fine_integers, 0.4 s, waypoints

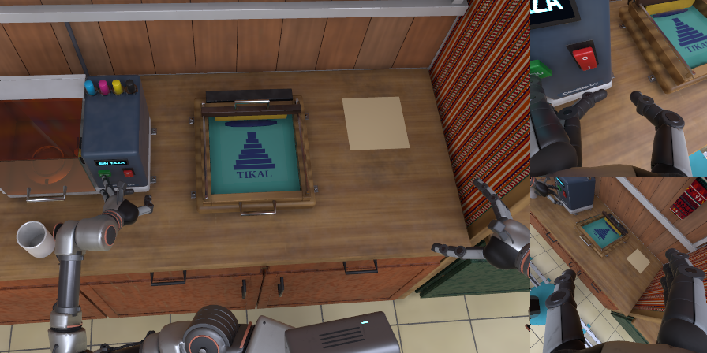R 419 -136 571, 49 65 -58, 87 -30 40, 126, tips 0 -75 145, 23 74 147, 0 74 147, -23 74 147. L 377 611 136, 76 0 -65, 0 -100 0, 34, tips 0 26 145, 23 -102 129, 0 -25 147, -23 -100 131. Base. Camera -94 160 1561, 42 9 -90, 34 -94 6
41856,-13642,57089,-19805,-17295,-13327,12610,0,-7530,14509,2303,7364,14674,0,7364,14674,-2303,7364,14674,37664,61066,13565,28506,1,13186,3357,0,2645,14505,2303,-10224,12931,0,-2482,14671,-2303,-10020,13133,0,0,0

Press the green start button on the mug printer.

41823,-13657,57098,-19803,-17294,-13329,12610,0,-7528,14510,2303,7360,14675,0,7360,14675,-2303,7360,14675,38283,61359,13561,28508,4,13216,3400,0,2724,14462,2303,-10211,12935,0,-2527,14662,-2303,-10412,12740,-3,10,0
